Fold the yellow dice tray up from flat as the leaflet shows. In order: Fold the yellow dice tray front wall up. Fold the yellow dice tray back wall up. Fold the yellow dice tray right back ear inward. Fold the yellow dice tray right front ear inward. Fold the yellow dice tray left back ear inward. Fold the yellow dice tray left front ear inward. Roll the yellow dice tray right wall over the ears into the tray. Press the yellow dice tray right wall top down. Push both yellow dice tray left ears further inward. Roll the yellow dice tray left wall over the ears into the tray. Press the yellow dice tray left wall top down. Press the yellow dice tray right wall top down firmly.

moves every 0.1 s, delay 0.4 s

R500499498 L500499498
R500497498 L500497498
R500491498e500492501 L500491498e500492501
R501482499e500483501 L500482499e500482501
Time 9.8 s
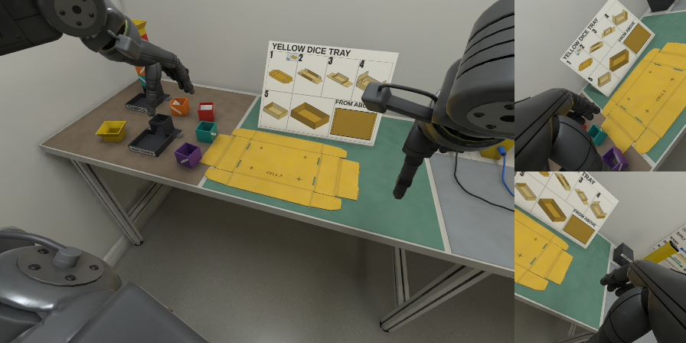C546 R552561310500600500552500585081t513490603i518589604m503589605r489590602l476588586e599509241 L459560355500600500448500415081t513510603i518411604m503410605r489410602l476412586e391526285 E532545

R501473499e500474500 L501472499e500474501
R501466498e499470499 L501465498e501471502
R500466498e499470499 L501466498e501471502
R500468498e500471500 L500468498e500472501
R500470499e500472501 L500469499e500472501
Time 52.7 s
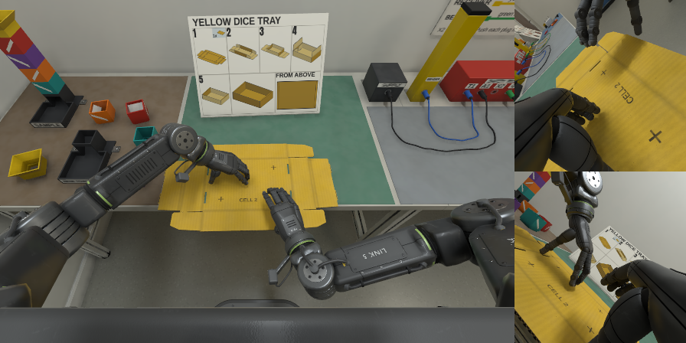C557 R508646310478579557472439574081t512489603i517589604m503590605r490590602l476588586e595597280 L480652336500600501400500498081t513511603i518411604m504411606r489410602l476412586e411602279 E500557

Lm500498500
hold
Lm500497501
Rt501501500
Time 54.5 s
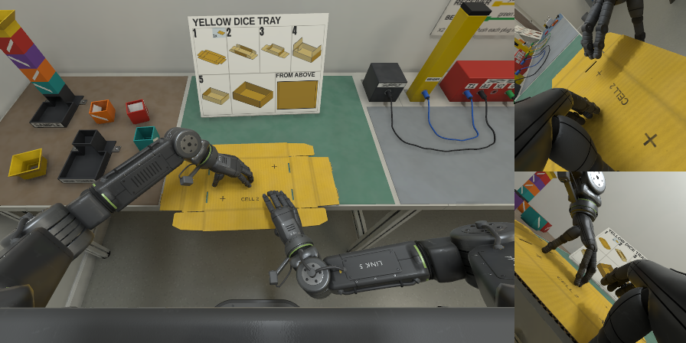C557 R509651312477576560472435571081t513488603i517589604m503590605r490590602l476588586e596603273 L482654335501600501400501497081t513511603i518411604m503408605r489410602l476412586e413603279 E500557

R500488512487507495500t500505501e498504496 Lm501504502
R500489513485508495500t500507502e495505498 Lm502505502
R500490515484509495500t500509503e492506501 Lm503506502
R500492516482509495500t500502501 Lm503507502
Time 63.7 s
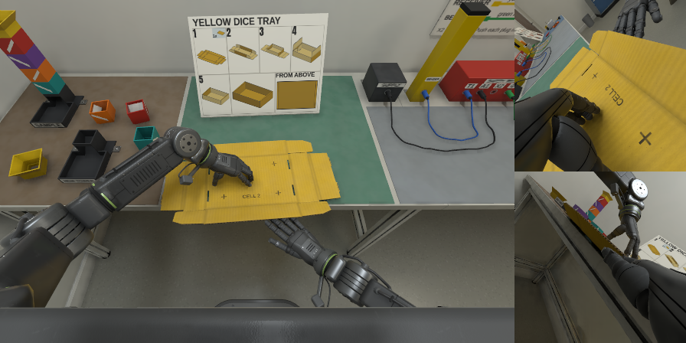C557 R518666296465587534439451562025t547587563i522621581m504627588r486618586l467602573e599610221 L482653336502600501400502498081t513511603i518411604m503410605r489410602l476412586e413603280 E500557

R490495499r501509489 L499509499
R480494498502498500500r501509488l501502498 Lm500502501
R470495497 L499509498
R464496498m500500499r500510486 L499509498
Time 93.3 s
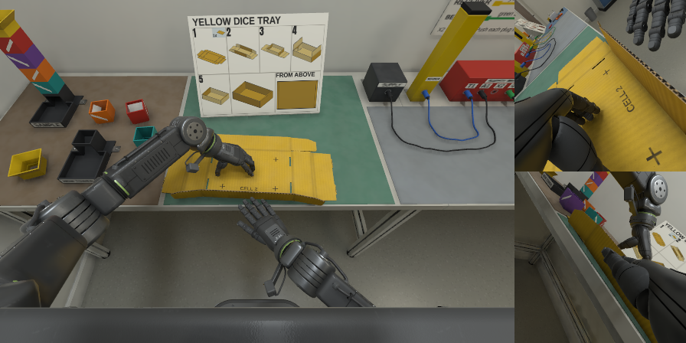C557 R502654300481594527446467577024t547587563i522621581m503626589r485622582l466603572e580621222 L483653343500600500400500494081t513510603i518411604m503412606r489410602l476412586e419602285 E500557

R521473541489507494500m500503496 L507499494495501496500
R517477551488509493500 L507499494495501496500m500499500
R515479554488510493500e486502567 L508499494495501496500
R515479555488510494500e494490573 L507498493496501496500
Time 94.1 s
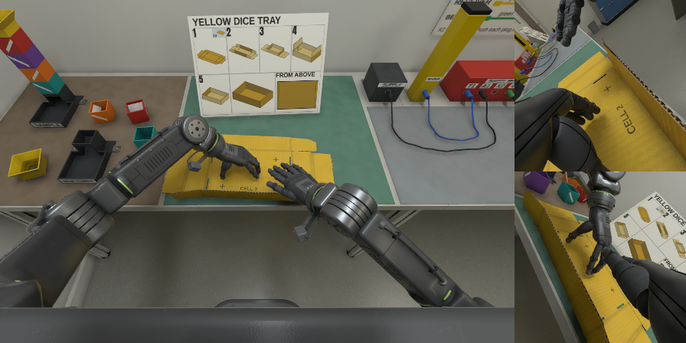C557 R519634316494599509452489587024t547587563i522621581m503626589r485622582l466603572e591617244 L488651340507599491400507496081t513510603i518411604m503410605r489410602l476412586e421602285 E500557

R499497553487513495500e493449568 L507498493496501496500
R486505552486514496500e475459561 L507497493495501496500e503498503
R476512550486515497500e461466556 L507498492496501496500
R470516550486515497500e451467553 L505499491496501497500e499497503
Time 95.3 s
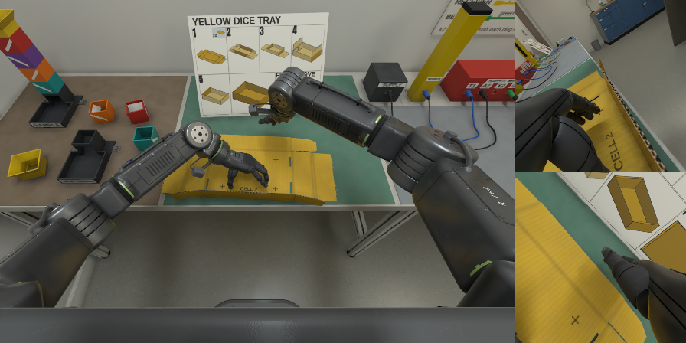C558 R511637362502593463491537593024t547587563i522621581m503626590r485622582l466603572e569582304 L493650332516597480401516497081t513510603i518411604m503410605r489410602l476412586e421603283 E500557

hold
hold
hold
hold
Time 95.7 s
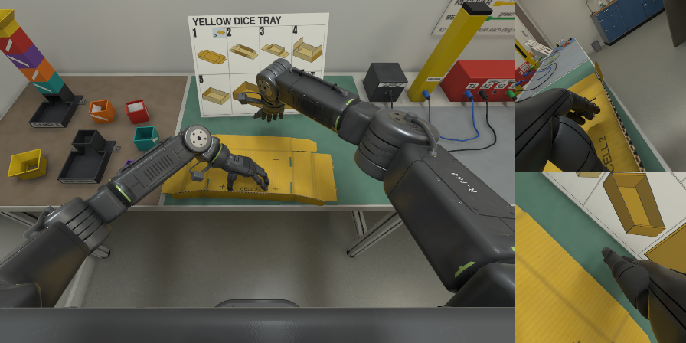C558 R506640370500590457500543590024t547587563i522621581m503626590r485622582l466603572e554576308 L493651329517596480401517497081t513510603i518411604m503410605r489410602l476412586e420604282 E500557

hold
R500499497 L500500500
R500499496
hold
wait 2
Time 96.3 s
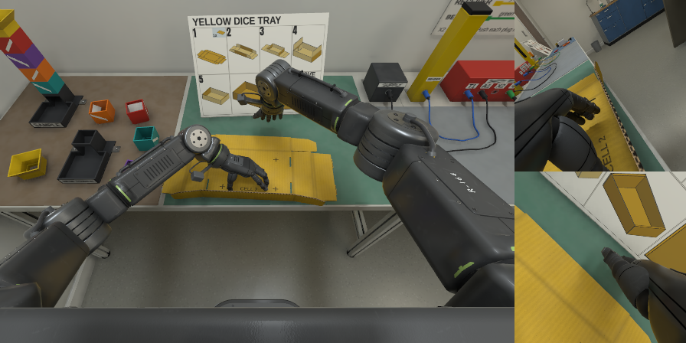C558 R506640370500591458500542591024t547587563i522621581m503626590r485622582l466603572e553577308 L493651329517596480401516497081t513510603i518411604m503410605r489410602l476412586e419604282 E500557

hold
hold
Rt501500500i500492507m500499500r500499501
Rt503498502i498473514m500483509r501490508l501496503
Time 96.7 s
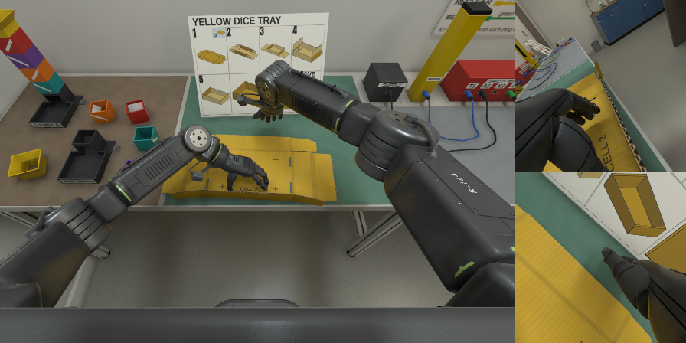C558 R506640369500591458500542591024t547587563i522621581m503626590r485622582l466603572e554577307 L493651330517596480401516497081t513510603i518411604m503410605r489410602l476412586e420604282 E500557

Rt505496503i498456510m501461510r503469514l503483510
Rt502497503i498458499m501451501r503457508l505466509
Rt505496502m500466495r502460498l505463502
Rm500485495r501475494l504474495
Rt502498501i500496497m500494497l502488495
Rt501498501r501495499l501495498
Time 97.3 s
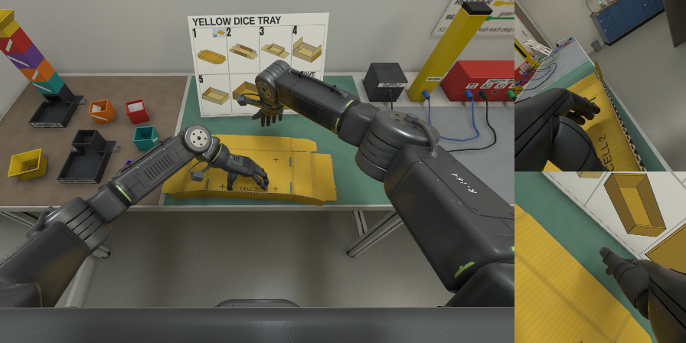C558 R506640369500591458500542591002t549585564i520594596m504607600r486609591l468597576e554577307 L493651330517596480401516497081t513510603i518411604m503410605r489410602l476412586e420604282 E500557

Ri500498499l500498499
L500499496
L500499492
L500500487
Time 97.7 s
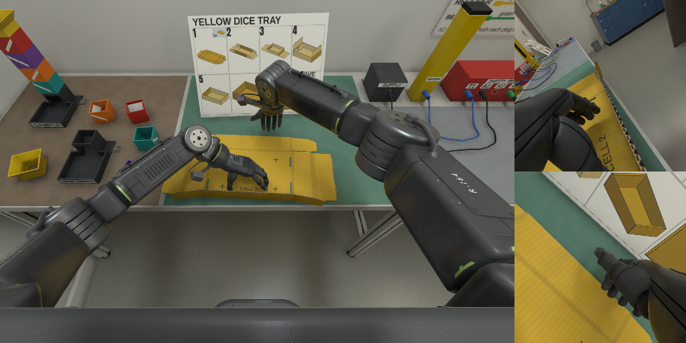C558 R506640369500591458500542591000t554582566i520570589m504572595r489568589l473560577e554577307 L493651330517596480401516497081t513510603i518411604m503410605r489410602l476412586e420604282 E500557

L500500483
L501499481
L501499480t500500501e489501492
L501499479
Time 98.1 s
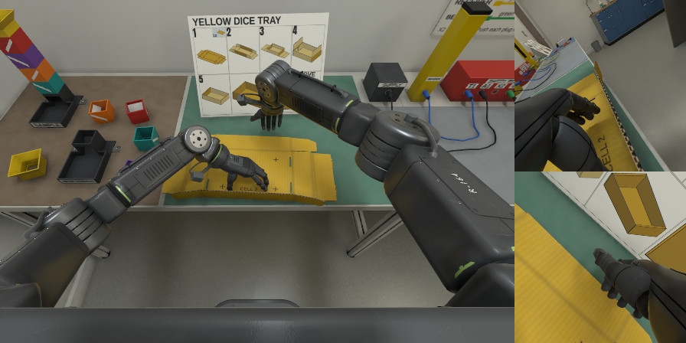C558 R506640369500591458500542591000t554580567i520568588m504570594r489566589l473558576e554577307 L493651329517596480401516497081t513510603i518411604m503410605r489410602l476412586e419604281 E500557

L500499479
L500499478t501500500
L500500478
L501500481500501499500
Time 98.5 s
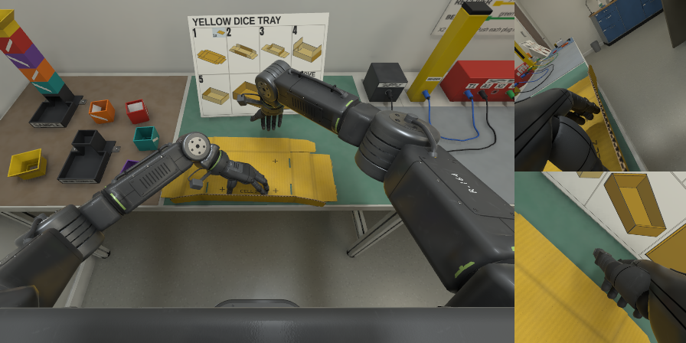C558 R506640369500591458500542591000t554580567i520568588m504570594r489566589l473558576e554577307 L493651324517597480401516497081t512510603i518411604m503410605r489410602l476412586e416605279 E500557

L501500485
hold
L500499495500500500500
L500499497
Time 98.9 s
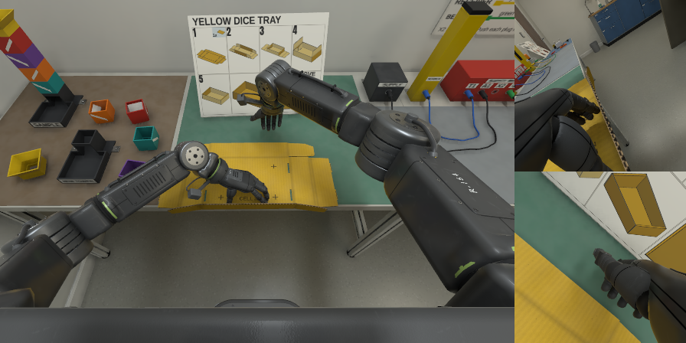C558 R506640369500591458500542591000t554580567i520568588m504570594r489566589l473558576e554577307 L493651318517597480401516497081t512510603i518411604m503410605r489410602l476412586e412605275 E500557

hold
hold
hold
R499502498501501502500 L501501499
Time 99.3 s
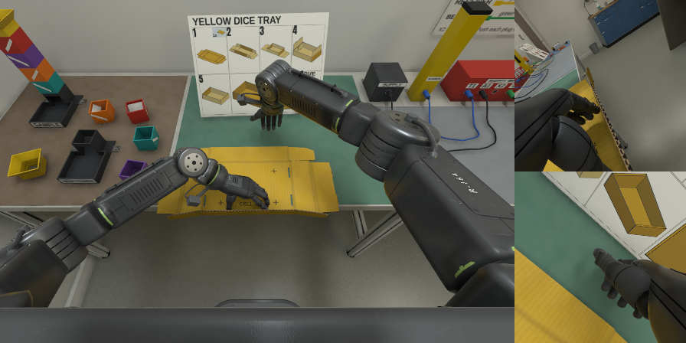C558 R506640369500591458500542591000t554580567i520568588m504570594r489566589l473558576e554577308 L493651314517596480401517498081t513510603i518411604m503410605r489410602l476412586e411606273 E500557

R497504497503502505500e507502499
R495509496505503508500 L501502499
R494512494507503511500 L501502499
R493515493508504513500 L501502499
R492515493509504515500 L501502499
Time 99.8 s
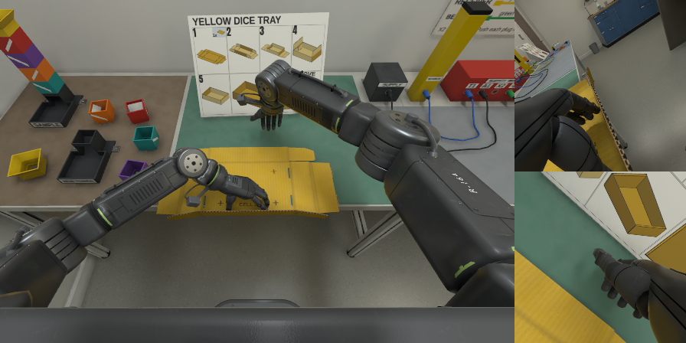C558 R506640369500591458500542591000t554580567i520568588m504570594r489566589l473558576e554577307 L493651314517596480401517498081t513510603i518411604m503410605r489410602l476412586e411606273 E500557

R492516493509505515500 L501502499
R492516493509505515500 L500502499
R494518494 L500502499
R497520495 L500502499
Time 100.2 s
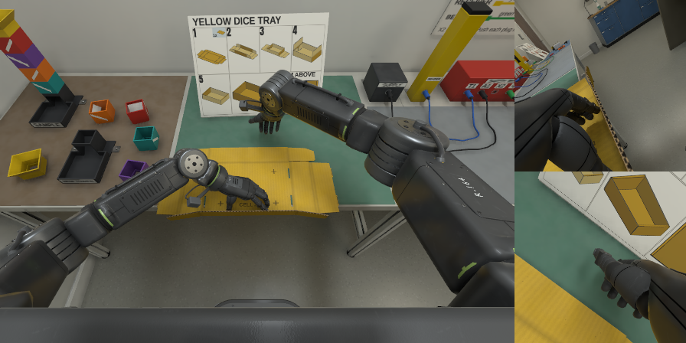C558 R503644369489593464499536593000t554580567i520568588m504570594r489566589l473558576e559580306 L493652314517596480401517498081t513510603i518411604m503410605r489410602l476412586e411606273 E500557

R499516497
hold
Lt499500500
hold
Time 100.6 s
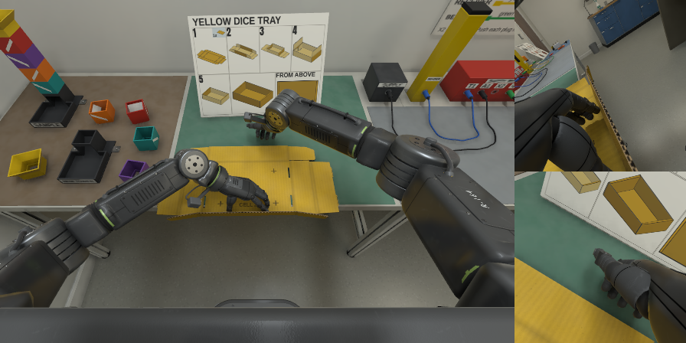C558 R501648367475593473499528596000t554580567i520568588m504570594r489566589l473558576e565586302 L493652314517596480401517498081t513510603i518411604m503410605r489410602l476412586e411606273 E500557

hold
hold
hold
Lt499500499
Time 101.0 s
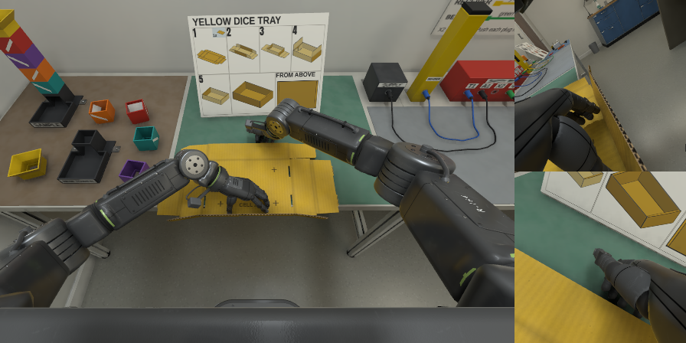C558 R500653367472592474499526596000t554580567i520568588m504570594r489566589l473558576e565588301 L493653314517596480401517498081t513510603i518411604m503410605r489410602l476412586e411606273 E500557

hold
hold
Lt499498501
Lt500497501
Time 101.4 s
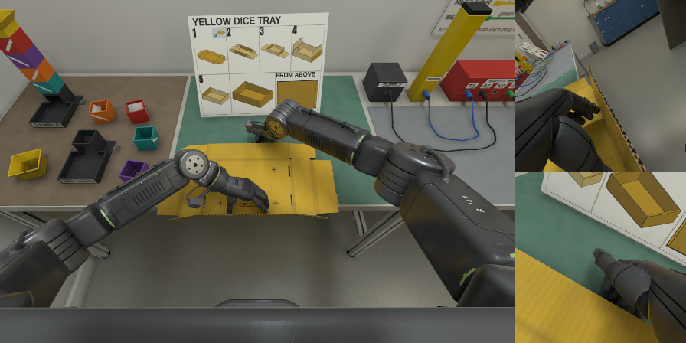C557 R500653367472592474499526596000t554580567i520568588m504570594r489566589l473558576e565588301 L493653314517596480401517498081t513510603i518411604m503410605r489410602l476412586e411606273 E500557

Lt500496502
Lt500495501
R500499499
hold
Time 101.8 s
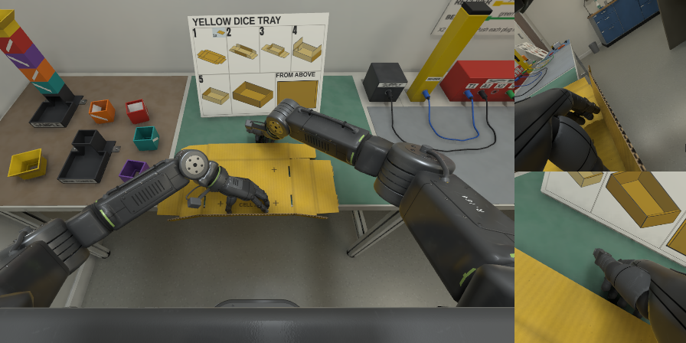C557 R500653367472592474499526596000t554580567i520568588m504570594r489566589l473558576e565588301 L493653314517596480401517498081t513510603i518411604m503410605r489410602l476412586e411606273 E500557

L501501498t499498500
Lt499499500
R500498498 L500501498
R500498497 L500501498
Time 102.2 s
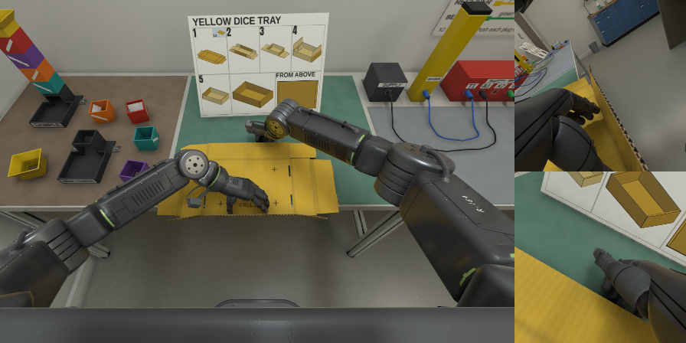C558 R500653367472592474499526596000t554580567i520568588m504570594r489566589l473558576e565588301 L493653314517597480401517498081t513507604i518411604m503410605r489410602l476412586e411606273 E500557

R500498494
R501499491
R500499486
R500500484
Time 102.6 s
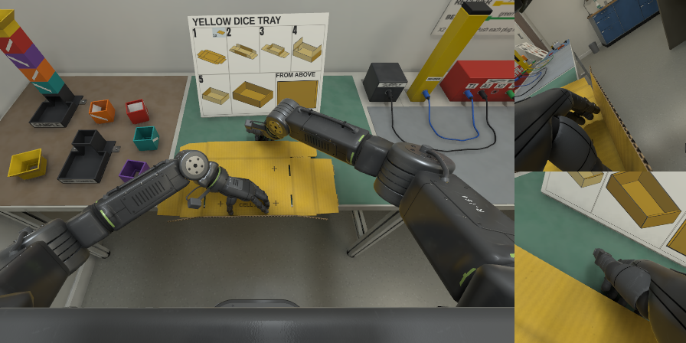C558 R500653367472592474499526596000t554580567i520568588m504570594r489566589l473558576e565588301 L493653314517596480401517498081t513506604i518411604m503410605r489410602l476412586e411607273 E500557

R500500482
R500500484500500501500 Lt501500500
hold
hold
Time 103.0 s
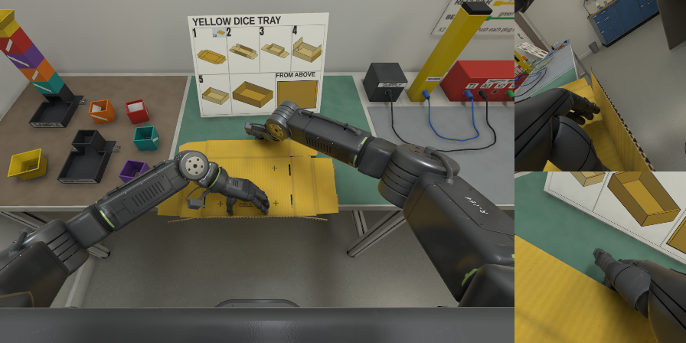C558 R500653364472593475499526597000t554580567i520568588m504570594r489566589l473558576e566589301 L493653314517596480401517498081t512506603i518411604m503410605r489410602l476412586e411607273 E500557

R500499497
hold
hold
hold
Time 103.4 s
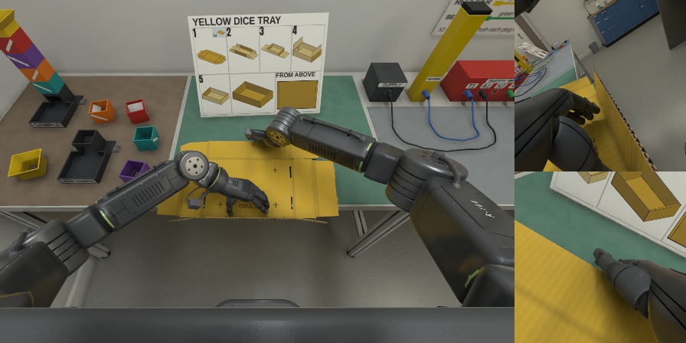C557 R500653360471592475499526597000t554580567i520568588m504570594r489566589l473558576e570590299 L493653313517596480401517498081t514507603i518411604m503410605r489410602l476412586e411607273 E500557

hold
Lt499500500
hold
hold
Lt498500500
Rl500499501
hold
hold
Lt498499500
hold
Rl500500499
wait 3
Rl501501500
hold
hold
Rl499500500
hold
hold
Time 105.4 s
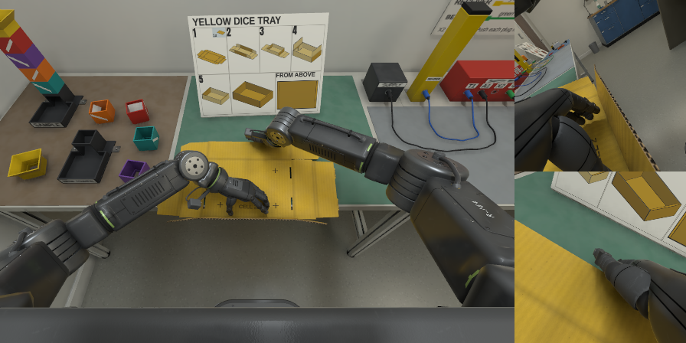C557 R500653360471592475499526596000t554580567i520568588m504570594r489566589l474558576e570590299 L493653314517596480401517498081t513507603i518411604m503410605r489410602l476412586e411607273 E500557

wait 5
L500498500
L500497500
L500495500
L499493500501500500500t499500500
L493489506504500503500t501503500
L485486513508500506500t501504500
L477487523512501509500
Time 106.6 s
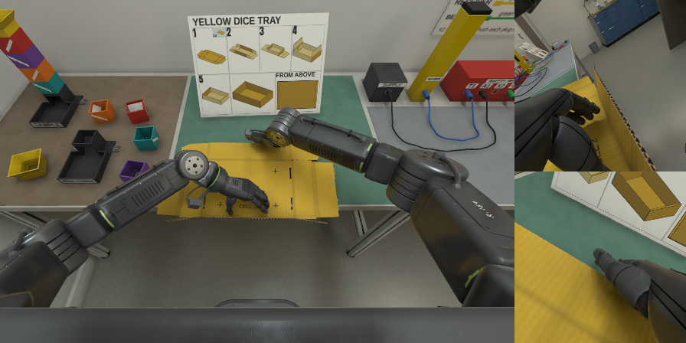C557 R500653360471592475499526597000t554580567i520568588m504570594r489566589l473558576e570590299 L493653314517596480401517498081t512506603i518411604m503410605r489410602l476412586e411606273 E500557

L472491531514501511500
L472497535513501511500
L474502535512501510500
L482507526508501507500
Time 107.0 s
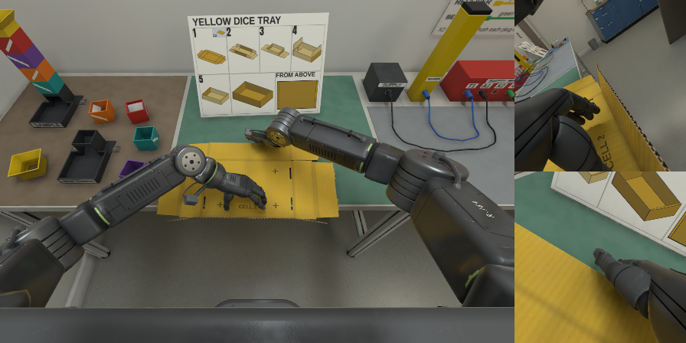C558 R500653360471592475499526596000t554580567i520568588m504570594r489566589l473558576e570590299 L490650316513598485401513498081t512510603i518411604m503410605r489410602l476412586e410605274 E500557

L490511515
L496511507502500502500
R500499498 L499510502
R500499497 L500509500
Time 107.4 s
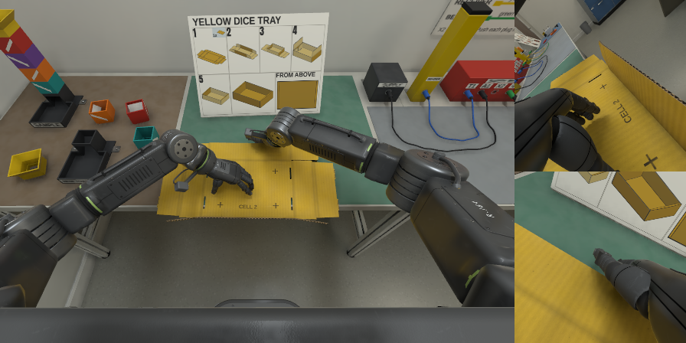C558 R500653360471592475499526596000t554580567i520568588m504570594r489566589l473558576e570590299 L482649327502600498400502501081t513510603i518411604m503410605r489410602l476412586e408601277 E500557

R500499496 L500510499
R501499496l501499500 L500511499
R501499496 L501512498m498501501
Rl501498500 L501511498
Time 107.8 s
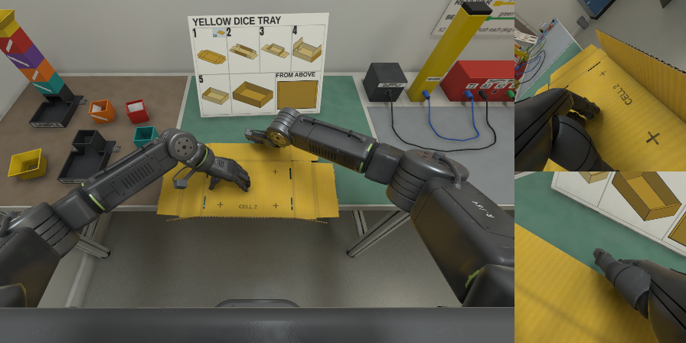C557 R500653360471592474499526596000t554580567i520568588m504570594r489566589l473558576e570590299 L480652331501600501400501501081t513510603i518411604m504410605r489410602l476412586e408601278 E500557

Rl501497500 Lm497502502
hold
Rl501496499
Lm496502503
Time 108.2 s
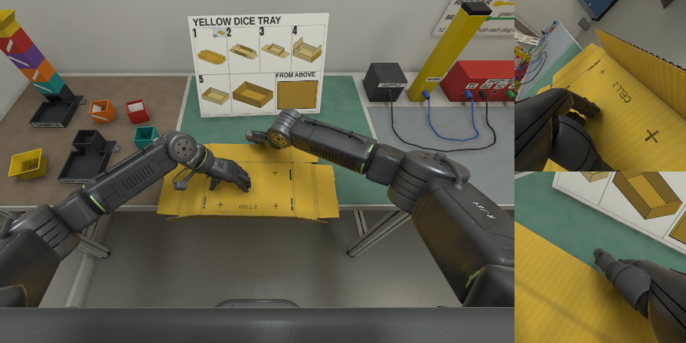C557 R500653359471592474498527596000t554580567i520568588m504570594r489566589l473559577e571590299 L480653331502600501400502501081t513510603i518411604m505409604r489410602l476412586e409601278 E500557

hold
Rl501495498
hold
Lm496501503
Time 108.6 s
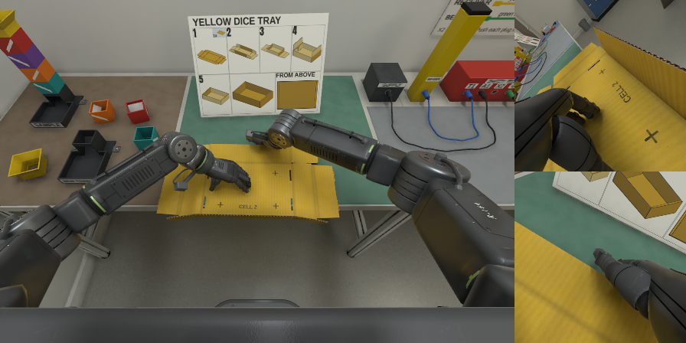C557 R500653359471592474498527596000t554580567i520568588m504570594r489566589l473559577e571590299 L480653331503600502400503501081t512511603i518411604m505410604r489410602l476412586e409602278 E500557

R502497499501502499500
R506495498502503499500l501495498 Lm495501503
R507493497502502498500
R506491494501499498500 Lm495502502
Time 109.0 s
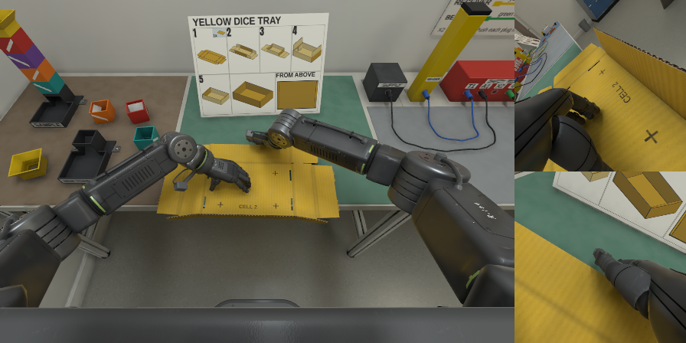C557 R500653359471592474498527596000t554580567i520568588m504570594r489566589l473559577e571590299 L480653331503600502400503502081t512511603i518411604m504410605r489410602l476412586e409602278 E500557

R504489493501496498500l501495498e508492502 Lt502500500
R503488492500493498500 Lm495504501
R503487490500492498500 Lm494505501
R502487488500492498500
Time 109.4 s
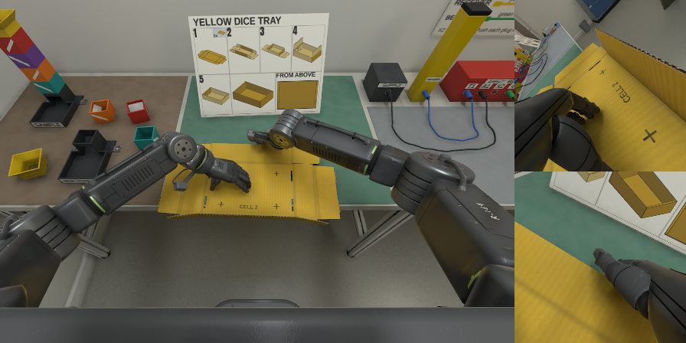C557 R501652358471592475499526597000t554580567i520568588m504570594r489566589l474558577e573590299 L480653331504600502400504502081t512510603i518411604m504408606r489410602l476412586e409602278 E500557

R502488486501492498500l500494497 Lt503500500m494506502
R502488485501493498500
R501490484501496497500 Lm493507502
R501492485502499497500
